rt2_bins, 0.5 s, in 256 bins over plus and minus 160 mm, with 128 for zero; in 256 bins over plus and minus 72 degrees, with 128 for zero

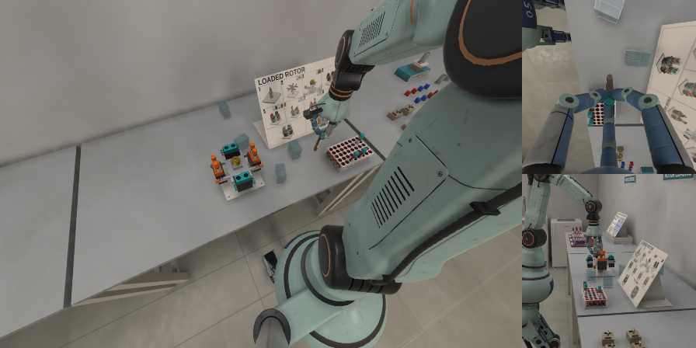R 320 -182 220, 1 -1 -100, 86 -50 1, 10, tips 0 -12 146, 11 6 146, -12 7 146. Base. Camera 32 182 665, 45 -21 -87, -42 -91 0

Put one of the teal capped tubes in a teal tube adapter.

0 132 230 155 128 128 198 255 128 128 128 128 128 128 128 128 128 128 128 128
